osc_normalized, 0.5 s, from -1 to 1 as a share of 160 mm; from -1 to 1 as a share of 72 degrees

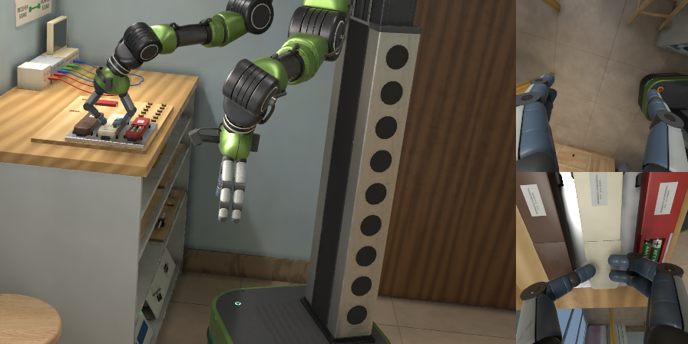R 567 -67 843, 1 0 -100, -95 31 -1, 16, tips 0 -17 129, 12 16 130, -12 16 131. L 440 591 897, 10 7 -99, -16 -98 -9, 126, tips 0 75 145, 12 -74 147, -12 -74 147. Base. Camera 817 1838 1413, -31 -89 -33, -95 30 10

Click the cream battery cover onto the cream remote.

[-0.002, -0.001, -0.022, 0.000, 0.000, 0.000, 0.74, 0.000, 0.000, 0.007, 0.000, 0.000, 0.000, 0.000, 0.000, 0.000, 0.000, 0.000, 0.000, 0.000, 0.000, 0.000, -1.00, 0.000, 0.000, 0.000, 0.000, 0.000, 0.000, 0.000, 0.000, 0.000, 0.000, 0.000, 0.000]
